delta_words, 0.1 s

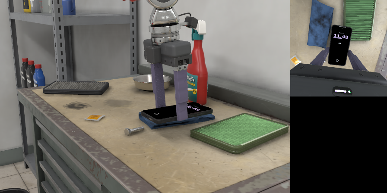R 61 244 775, 9 99 5, 50 0 -87, 81. Camera 1216, 0 26 96, 100 0 0

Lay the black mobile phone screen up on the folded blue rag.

R right 6 up 1 away 57 cw 3 close 10
